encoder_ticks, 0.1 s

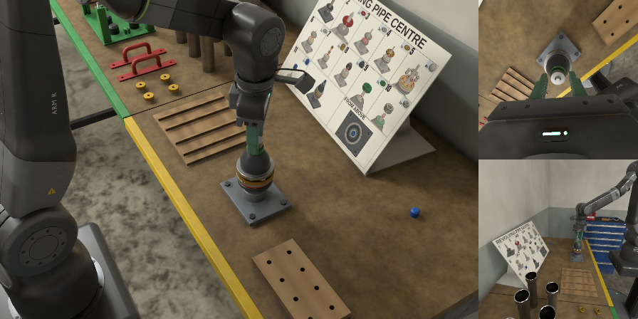R joints -13 24 96 0 60 53, 482 29 164, 0 0 -100, -65 -76 0, 42. Torso joints 480. Base. Camera 114 -599 809, 34 64 -69, 87 -48 -2
1904,2324,3141,2050,2725,2650,42,480,0,0,2048

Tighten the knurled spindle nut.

1903,2324,3140,2050,2727,2480,42,480,0,0,2048
